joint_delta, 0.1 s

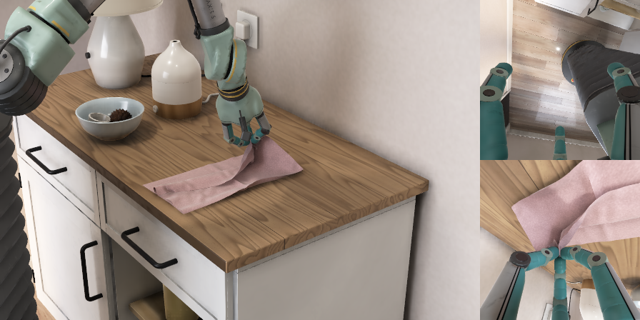R joints 140 31 140 116 108 29 -62, 419 -545 74, 48 -12 -87, 24 97 0, 3, tips 0 -10 145, 8 5 145, -8 5 145. L joints 117 38 -78 124 -99 125 -42, 331 148 298, 0 0 -100, 0 -100 0, 142, tips 0 82 147, 71 -41 147, -71 -41 147. Torso joints 299. Camera -1073 -762 757, 89 14 -44, 15 -99 0

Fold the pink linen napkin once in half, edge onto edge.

R503498535431238394809499t500501500i499499499m501500500
